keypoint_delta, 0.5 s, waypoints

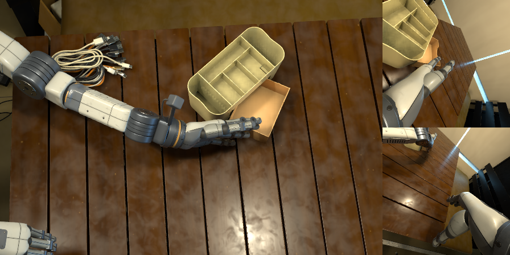R -303 1135 151, 0 100 0, 100 0 -5, 96, tips 15 -12 123, 21 106 124, 4 106 125, -13 107 122, -28 104 102. L 135 1161 328, 74 12 -66, -56 -45 -70, 50, tips 69 -87 87, 34 -146 93, 7 -158 97, -23 -147 94, -49 -123 83. Camera 1266, 2 95 32, 100 -2 0

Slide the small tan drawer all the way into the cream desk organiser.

L500500497502509503497502499m499500500r501499498l500499499
